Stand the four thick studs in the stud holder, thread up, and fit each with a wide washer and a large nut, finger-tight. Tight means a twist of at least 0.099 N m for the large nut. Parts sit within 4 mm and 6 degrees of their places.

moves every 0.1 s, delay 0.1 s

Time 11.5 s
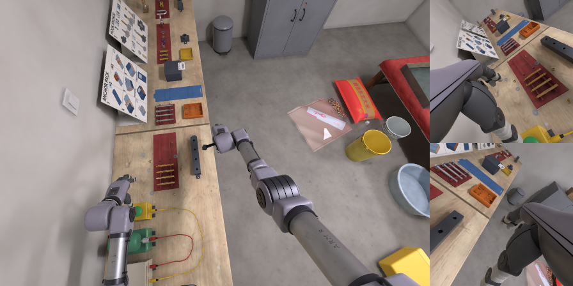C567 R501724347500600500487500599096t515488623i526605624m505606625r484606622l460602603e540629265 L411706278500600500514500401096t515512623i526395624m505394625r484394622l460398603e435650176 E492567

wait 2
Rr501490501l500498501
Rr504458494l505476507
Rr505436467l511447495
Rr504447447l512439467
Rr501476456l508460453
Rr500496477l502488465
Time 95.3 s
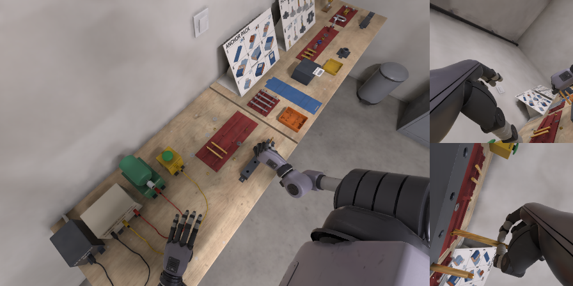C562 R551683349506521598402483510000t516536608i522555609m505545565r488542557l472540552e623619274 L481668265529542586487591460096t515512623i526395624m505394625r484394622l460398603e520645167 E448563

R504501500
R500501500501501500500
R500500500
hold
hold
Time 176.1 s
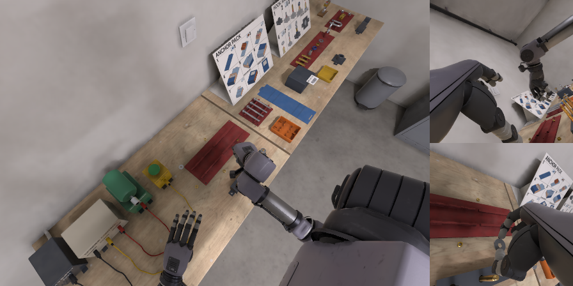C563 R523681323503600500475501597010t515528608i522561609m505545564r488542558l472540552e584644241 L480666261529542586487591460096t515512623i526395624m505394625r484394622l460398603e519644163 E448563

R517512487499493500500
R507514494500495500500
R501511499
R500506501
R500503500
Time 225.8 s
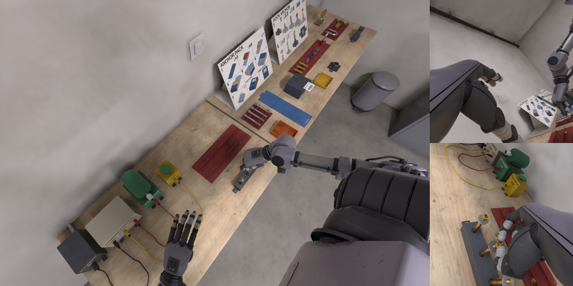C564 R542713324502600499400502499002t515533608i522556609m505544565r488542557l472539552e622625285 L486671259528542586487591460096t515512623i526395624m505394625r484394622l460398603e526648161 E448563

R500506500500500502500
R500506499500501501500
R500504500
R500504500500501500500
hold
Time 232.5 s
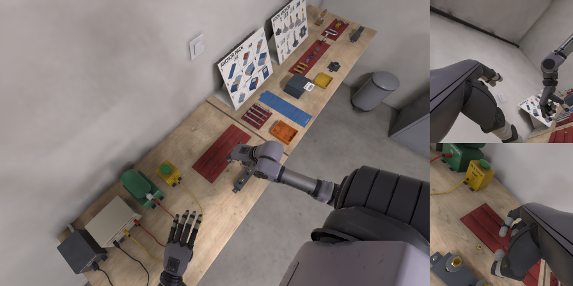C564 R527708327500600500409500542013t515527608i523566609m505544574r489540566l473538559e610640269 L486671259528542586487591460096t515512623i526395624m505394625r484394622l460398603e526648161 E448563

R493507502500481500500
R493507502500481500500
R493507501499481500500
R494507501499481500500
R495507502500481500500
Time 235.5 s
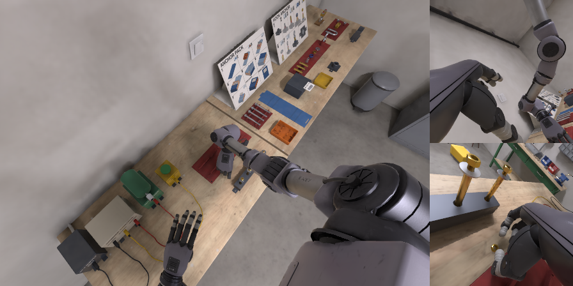C564 R518737329500600499484500401013t515527608i523566609m505544574r489540566l473538559e551648295 L486671259528542586487591460096t515512623i526395624m505394625r484394622l460398603e526648161 E448563

R500501500
hold
hold
R499505500
R498511500
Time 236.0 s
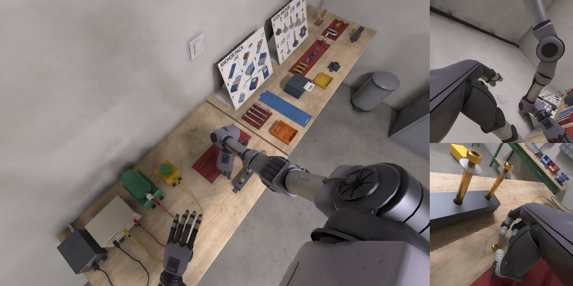C564 R518737329500600500484500401013t515527608i523566609m505544574r489540566l473538559e551648295 L486671259528542586487591460096t515512623i526395624m505394625r484394622l460398603e526648161 E448563

R498510500
R499506500
hold
hold
Rt500499502
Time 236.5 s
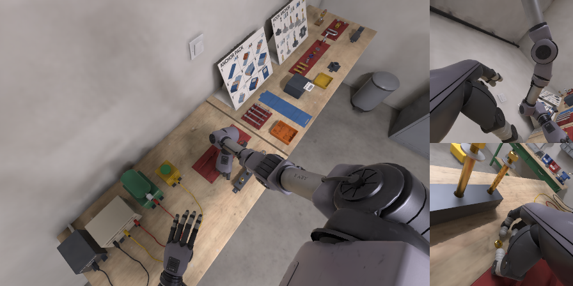C564 R517741330500600500484500401012t516528607i523566609m505544574r489540566l473538559e546646297 L486671259528542586487591460096t515512623i526395624m505394625r484394622l460398603e526648161 E448563

hold
R501502498t500500502i500499501
Rt500503501i500496500
R502503497t500501500i500498499
Rt500504499i500496498m500500497r500500497l500500498
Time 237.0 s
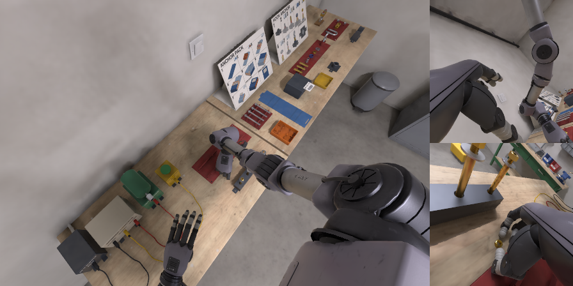C564 R517741330500600500484501401009t516529608i522564610m505544574r489540566l473538559e547646297 L486671259528542586487591460096t515512623i526395624m505394625r484394622l460398603e526648161 E448563

hold
Rm500500497r500500497l500500497
Rt500502500i500499500m500500497r500500497
Rt500502500i500499500m500500497r500500497l500500498
Rt500502500i500498500m500500497l500500498
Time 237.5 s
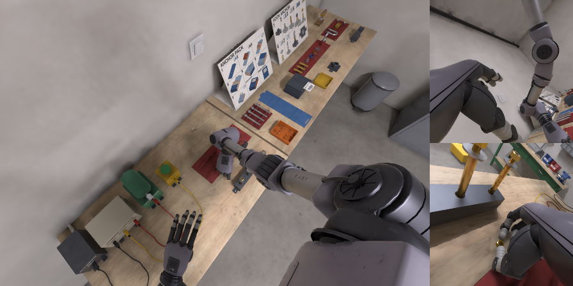C564 R518741329500600500484500401005t516532607i522561608m505544570r489540562l473538556e547646297 L486671259528542586487591460096t515512623i526395624m505394625r484394622l460398603e526648161 E448563

Rt500503500m500500497r500501497l500500498
Rt499498502i500502502m500500506r500500506l500499504
Rt499499502i500501502
R499500499i499497501
R499500499m500500502
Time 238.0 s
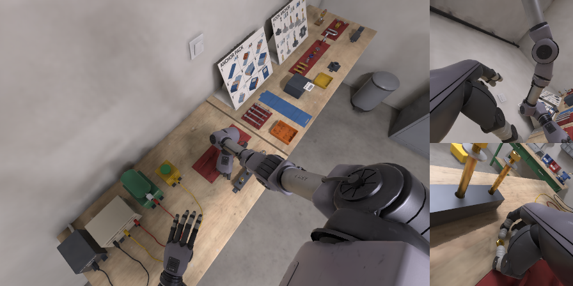C564 R518741329501600500484500401004t516533608i522561610m505544573r489540565l473537559e547646297 L486671259528542586487591460096t515512623i526395624m505394625r484394622l460398603e526648161 E448563

Ri500495500
R499501499t500502499i500499499
Rt500505498i500498498m500500498r500500498l500501499
Ri500498498m500500497r500500497l500500497
Rt500505498i500497498m500500497
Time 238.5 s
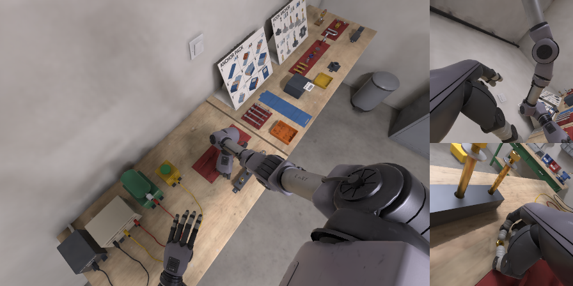C564 R518741329501600500483500401002t516534608i522557609m505544573r489540565l473538559e547646296 L486671259528542586487591460096t515512623i526395624m505394625r484394622l460398603e526648161 E448563

Rt500504499m500500497r500500497l500500498
Rm500500497r500500497l500500498
Rm500500497l500500498
R500500499m500500497r500500497l500500498
R500497499
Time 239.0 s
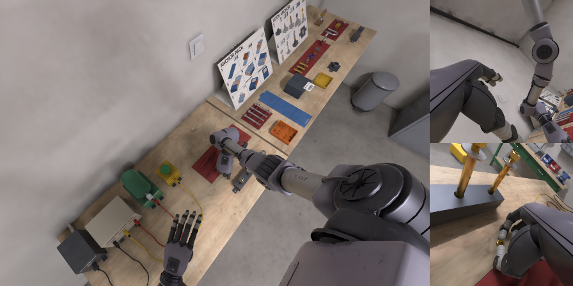C564 R518741329500600500483500401001t516534608i522557609m505544568r489540561l473537555e547646296 L486671259528542586487591460096t515512623i526395624m505394625r484394622l460398603e526648161 E448563

R500493499i500497499m500500497r500501498l500501499
R500491500t501502499i500498499m500500498
R500491500m500501500r500501500l500501500
R500494500m500500502r500500501
hold
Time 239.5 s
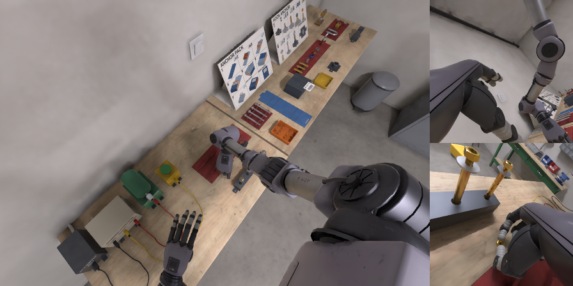C564 R518737328500600500484500401002t516534608i522558609m505544566r488541559l473538554e551648295 L486671259528542586487591460096t515512623i526395624m505394625r484394622l460398603e526648161 E448563

hold
R500495501
R500489501500501500500
R502484502500507500500
R503481502500514500500
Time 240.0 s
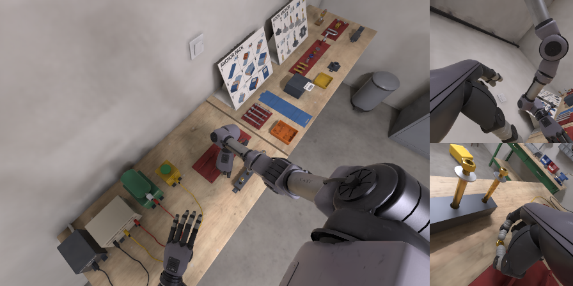C564 R518734329500600500482500402002t516534608i522558609m505544568r488541559l473539554e553648294 L486671259528542586487591460096t515512623i526395624m505394625r484394622l460398603e526648161 E448563

R505478502500517500500
R506478502500517501500
R508479504499518501500t500503499r500500501l500500501
R510480505499518500500i500497499
R511480505500518500500m500500499r500500499l500501500
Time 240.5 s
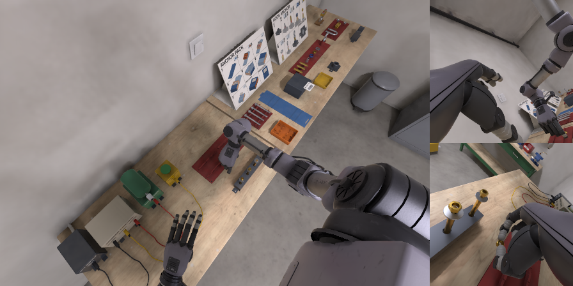C564 R521722331501600500452500412001t516534608i522558609m505544568r488541560l473539554e572648293 L486671259528542586487591460096t515512623i526395624m505394625r484394622l460398603e526649161 E448563

R512480504500518501500t501504499i500496498m500500498r500501498l500501498
R515482505499517501500
R517484505499518501500m500501498
R518486505500518501500r500500499
R520488504500517500500
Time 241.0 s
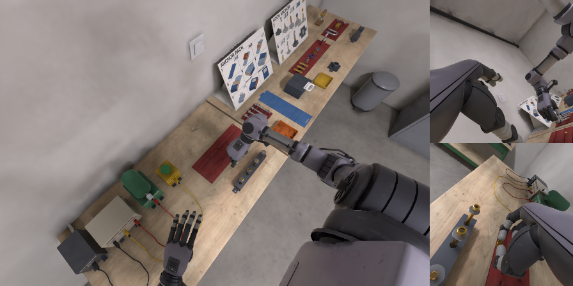C564 R528712333500600500425500434001t516535608i522557609m505544565r488542558l472539553e594640296 L486671259528542586487591460096t515512623i526395624m505394625r484394622l460398603e526649161 E448563

R521490504500517500500
R521492504500518501500
R523495502500518501500t501503499i500497499m500499501r500500501
R524498501500518500500
R523500501500517500500t501504498i500496498
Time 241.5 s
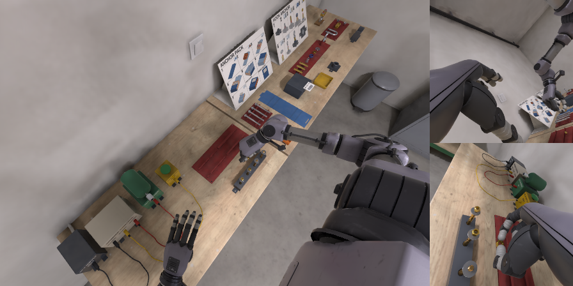C564 R540708335500600500407500462001t516535608i522557609m505544565r488542558l472539553e614623300 L486671259528542586487591460096t515512623i526395624m505394625r484394622l460398603e526649161 E448563

R523503501500517501500i500496498
R521508500500517501500m500501499r500500499
R518512500500516500500
R511512499500513500500t501503499i500497499
R504510499501509500500t500503499m500500501r500500501l500500501
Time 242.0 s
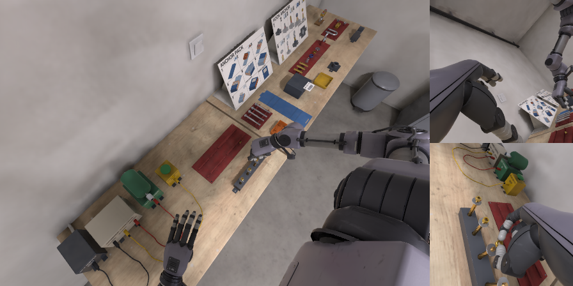C564 R551711335500600499400500493001t516535608i522557609m505545565r488542558l472539553e623611301 L486671259528542586487591460096t515512623i526395624m505394625r484394622l460398603e526648161 E448563

R501507500m500499502r500500502
R500505500500501500500i500498499l500499502
Rm500499502r500499502
hold
hold
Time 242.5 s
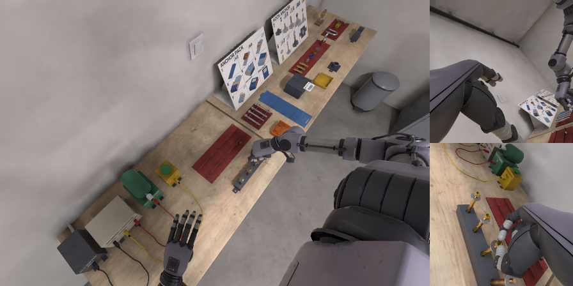C564 R552714335500600499400500499000t515535608i522557610m505544567r488541560l473539555e623614297 L486671259528542586487591460096t515512623i526395624m505394625r484394622l460398603e526648161 E448563

R501501501500515499500
R502502501500530499500
R502502499501534500500
R501501499501534501500
R500501499501536501500i500496499
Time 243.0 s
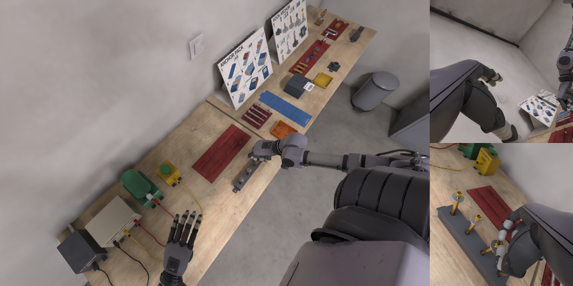C564 R552714336500600499408501539000t515535608i522557610m505543568r489541560l473539555e626618287 L486671259528542586487591460096t515512623i526395624m505394625r484394622l460398603e526648161 E448563

R501502499501537500500t502504499i500496498r500500499l500500499
R501502499501541500500i500495498m500501499r500501499
R501502499501546500500m500501498r500501498l500501498
R501502499501548500500t501505498r500501498
R500502499500550499500m500500498
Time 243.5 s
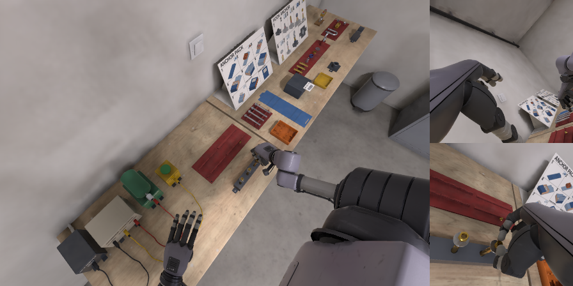C564 R553714335499600500460500592001t515535608i522557610m505544566r488542559l473539553e621631266 L486671259528542586487591460096t515512623i526395624m505394625r484394622l460398603e526648161 E448563

R500502498500552499500
R501502498501547499500
R501502498501530499500
R500502499500512499500
hold
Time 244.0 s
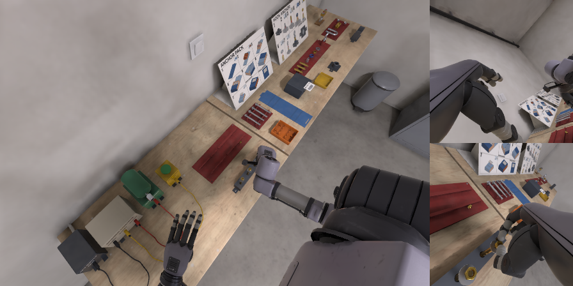C564 R553714335499600501532500595001t515535608i522557610m505544565r488542558l472539553e603645255 L486671259528543586487591460096t515512623i526395624m505394625r484394622l460398603e527648161 E448563

hold
Rt501503499i500496498
Rt500501500i500499500
Rt500499500i500501500
hold
Rt500499500i500502500
Rt500498500
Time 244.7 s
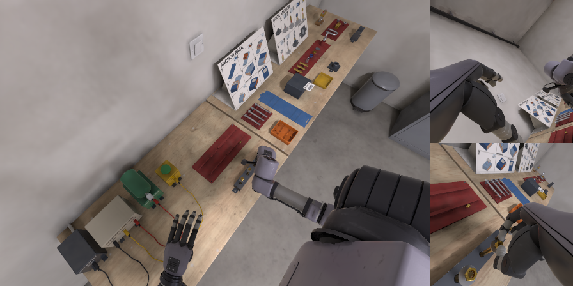C564 R553714334500600500533500594002t515534608i522558610m505544565r488542558l472539553e602646255 L486671259528542586487591460096t515512623i526395624m505394625r484394622l460398603e526648161 E448563

Rt500496500i500504500
Rt500494500i500506500m500500503r500499502l500499502
Rm500499506r500499505l500499504
Rt500498500m500499507r500498506l500499505
Rm500500506r500499505l500499504
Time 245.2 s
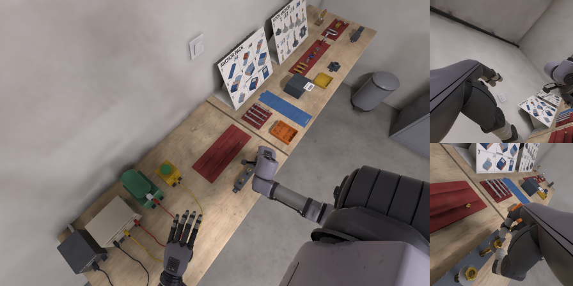C564 R553715334500600500533500594010t515528608i522564610m505543569r489541561l473538555e602646255 L486671259528542586487591460096t515512623i526395624m505394625r484394622l460398603e526648161 E448563

Rr500499503l500499503
R500499500r500500502
R500497500m500500501
R500494500r500500501
R500491500
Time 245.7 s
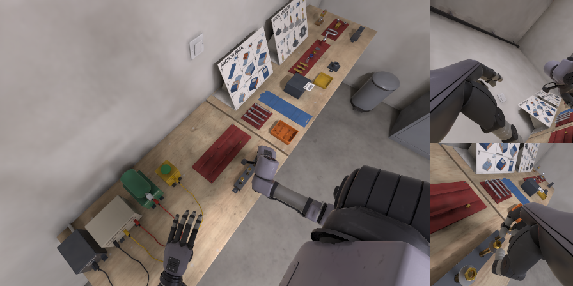C564 R553714334500600500533500594011t515529608i522565610m505544574r489540565l473537559e602646255 L486671259528542586487591460096t515512623i526395624m505394625r484394622l460398603e526648161 E448563

R500490500
R500494500
hold
hold
R494497507t500498501i500502500
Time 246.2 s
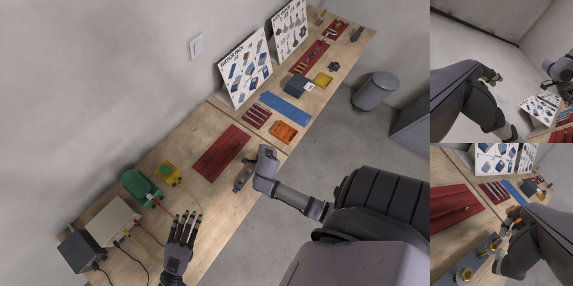C564 R553711334500600500533500594010t515529608i522565610m505544574r489540566l473537559e603645255 L486671259528542586487591460096t515512623i526395624m505394625r484394622l460398603e526648161 E448563

R487495515t500495501i500505500
R480498525t501491500i501508500
R477503531500499500500t501491499i501510500
R477508534t500489503i501511503
R479512532t500492504i501508504
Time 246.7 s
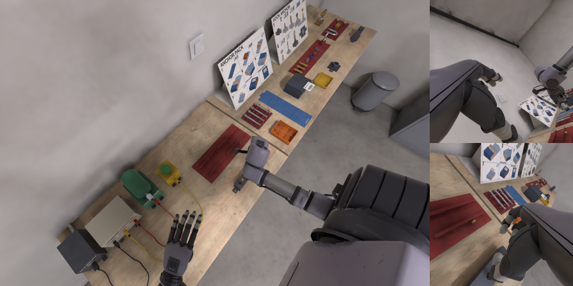C564 R544710346500600500532500595024t516520608i523574610m505544574r489540566l473537559e595649263 L486671259528543586487591460096t515512623i526395624m505394625r484394622l460398603e526648161 E448563

R480518531
R482523530
R485529526500499500500
R488531520
R493528511
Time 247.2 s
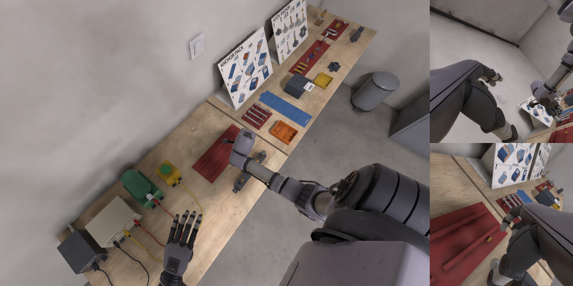C564 R534723362500600499532501595034t516513612i524580614m505544574r489540566l473537559e578653275 L486671259527543586487591460096t515512623i526395624m505394625r484394622l460398603e527648161 E448563

R497520505
R500511502
hold
hold
hold
R501507498
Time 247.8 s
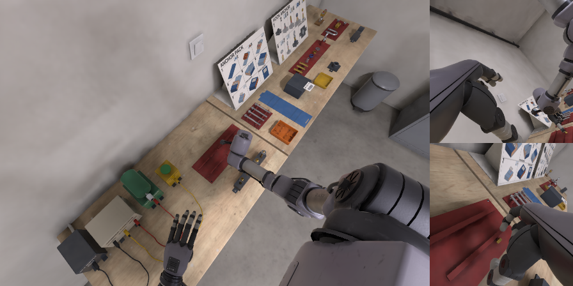C564 R533730364500600500532500595034t516513612i524580614m505544574r489540566l473537559e570653278 L486671259528542586487591460096t515512623i526395624m505394625r484394622l460398603e526648161 E448563

R502514498
R502514498
R502510499
R502506499
R501504500
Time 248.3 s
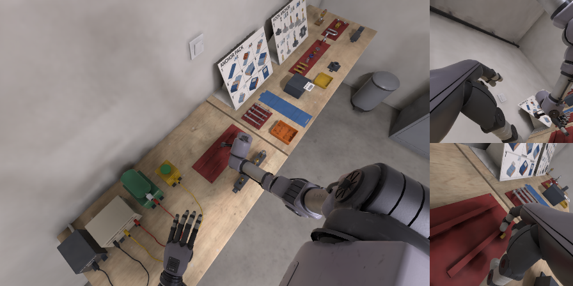C564 R534735364500600500532500595034t516513612i524580614m505544574r489540566l473537559e569654279 L486671259528543586487591460096t515512623i526395624m505394625r484394622l460398603e526648161 E448563

hold
R500500500
hold
hold
R501501499
R503501498
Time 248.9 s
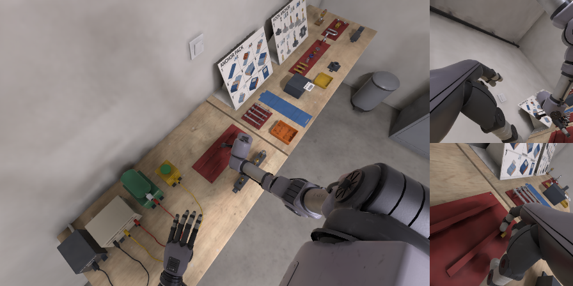C564 R534736364500600500532500595034t516513612i524580614m505544574r489540566l473537559e568654279 L486671259528542586487591460096t515512623i526395624m505394625r484394622l460398603e526648161 E448563

R504500498
R504500497
R503500497
R503500498
R503499498
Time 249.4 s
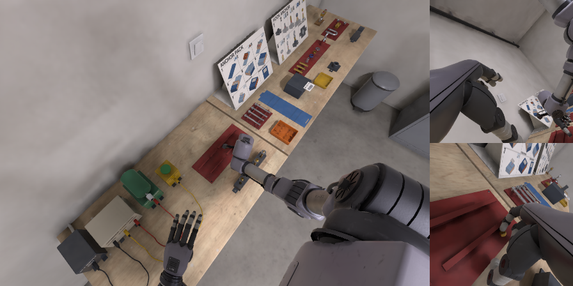C564 R536737362500600500532500595034t516513612i524580614m505544574r489540566l473537559e570654278 L486671259528542586487591460096t515512623i526395624m505394625r484394622l460398603e526648161 E448563

R503499497
R503499497
R503499499
hold
R500500500
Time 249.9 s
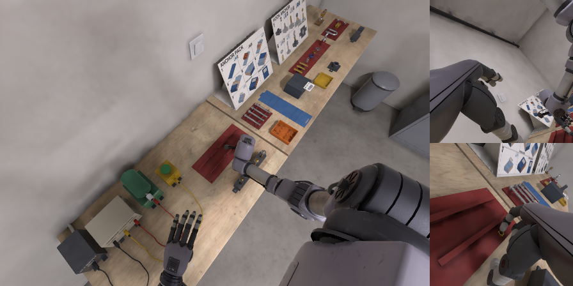C564 R538736361500600500532500595034t516513612i524580614m505544574r489540566l473537559e572654277 L486671259528542586487591460096t515512623i526395624m505394625r484394622l460398603e526648161 E448563

hold
hold
R501500503t500501498i500498498
R502499506t500505496i500495496
R504499510500501500500t500508496i500492496
R505500512500502500500t500510498i499490498
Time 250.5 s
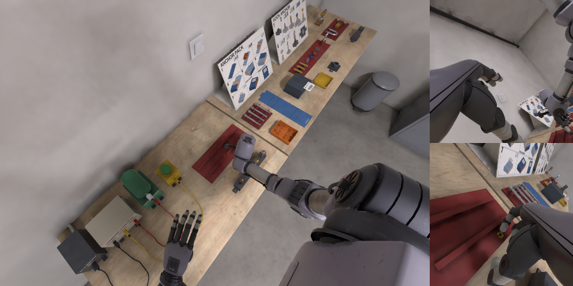C564 R538736363500600500532500595029t516516610i524577611m505544574r489540566l473537559e572653277 L486671259528542586487591460096t515512623i526395624m505394625r484394622l460398603e526648161 E448563

R504501513t500510499i499490499
R503502512500502500500t500504500i500495500
R502502509t500505500i500495500
R502502506t500498500i500499500
Rt500499499i500496498m500500498r500500498l500500499
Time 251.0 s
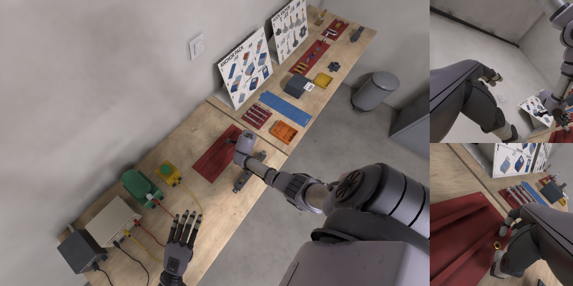C564 R540737369500600500535500594013t516526608i523566610m505544574r489540566l473537559e570652282 L486671259528542586487591460096t515512623i526395624m505394625r484394622l460398603e526648161 E448563

Rt500497500i500498500m500500501r500500501l500500501
Rt500503500m500500501r500500501
Rr500500501l500500501
Rt500505500
Rt500501499i500498499m500500499r500500499l500500499
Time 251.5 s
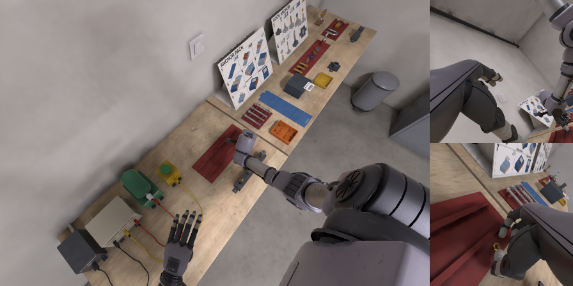C564 R540737369500600500535500594011t516527608i522564610m505544574r489540566l473537560e570652283 L486671259528542586487591460096t515512623i526395624m505394625r484394622l460398603e526648161 E448563

R500503500t499500500i500500499m500500499
R500507500t500499500i500499500
R499508500t500501501i500501501m500500501
R500506500m500500501r500500501l500500501
hold
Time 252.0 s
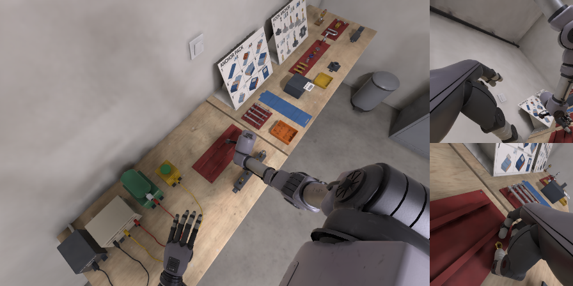C564 R540739370500600500535500594009t516528608i522562609m505544574r489540565l473537559e568652284 L486671259528542586487591460096t515512623i526395624m505394625r484394622l460398603e526648161 E448563

R499504498i500503501
hold
Ri500503502
R500504499499501500500t500502500i500501502
R500504499499504500500t500503499i500500501m500500499r500500499l500500499
